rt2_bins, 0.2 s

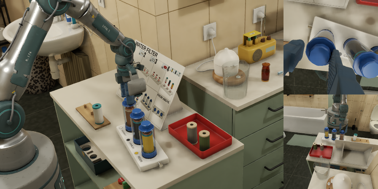R 468 308 964, 0 0 -100, 23 -97 0, 48. Base. Camera 394 -1164 1838, 7 86 -50, 99 -14 -10

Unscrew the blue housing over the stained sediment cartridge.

0 121 128 128 128 128 44 120 128 128 128
